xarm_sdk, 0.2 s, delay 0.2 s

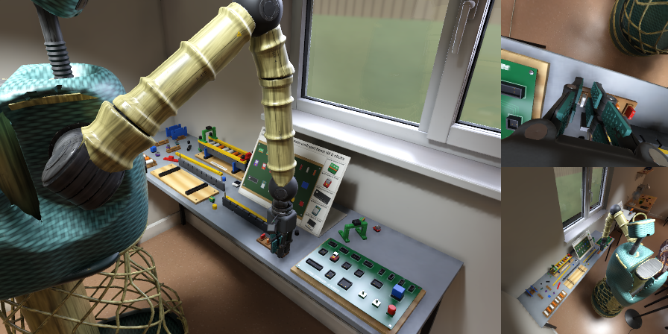R 565 -178 764, 0 0 -100, -38 92 0, 17. Base. Camera 166 -936 1515, 32 82 -47, 93 -37 -1
arm.set_servo_cartesian([565.4, -177.6, 764.0, 179.8, 0.0, -157.6])
arm.set_gripper_position(128)
base.move(0.0, 0.0, 0.0)

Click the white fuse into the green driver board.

arm.set_servo_cartesian([565.4, -177.7, 763.9, 179.9, 0.0, -157.6])
arm.set_gripper_position(0)
